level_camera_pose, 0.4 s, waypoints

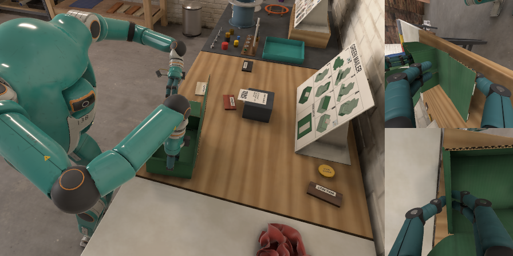R -56 674 531, -9 100 1, 11 0 99, 3, tips 0 -10 145, 12 10 146, -12 10 145. L -74 695 871, -9 62 -78, 7 79 61, 65, tips 0 42 145, 12 -40 147, -12 -40 146. Base. Camera 742, 1 70 72, 100 -1 0
R486669383491600501511500599003t500500500i500500500m500500500 L482674468491562422507579561065t500500500i500500500m500500500 B500500500

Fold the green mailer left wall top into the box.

R484670383499600500511500599000t500525486i500479490m500479489
